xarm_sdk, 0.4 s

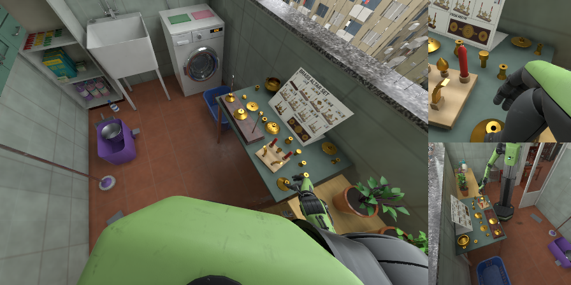R 359 -352 129, 32 30 -90, 68 -73 0, 42, tips 14 18 124, 23 75 125, 6 75 125, -10 40 66. Base. Camera 114 12 884, 47 9 -88, 18 -98 0
arm.set_servo_cartesian([359.4, -351.8, 128.7, -179.8, -26.1, 42.9])
arm.set_gripper_position(369)
arm.move_thumb(14.5, 18.4, 124.5)
arm.move_index(23.4, 75.1, 125.1)
arm.move_middle(6.0, 75.0, 125.2)
arm.move_ring(-9.9, 40.2, 65.7)
base.move(0.0, 0.0, 0.0)

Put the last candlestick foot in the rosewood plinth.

arm.set_servo_cartesian([360.4, -351.7, 122.4, -180.0, -26.0, 43.0])
arm.move_thumb(14.6, 18.2, 124.5)
arm.move_index(23.4, 75.4, 125.9)
arm.move_middle(6.6, 75.5, 125.7)
arm.move_ring(-9.9, 40.2, 65.8)
base.move(-0.3, 0.0, 0.0)
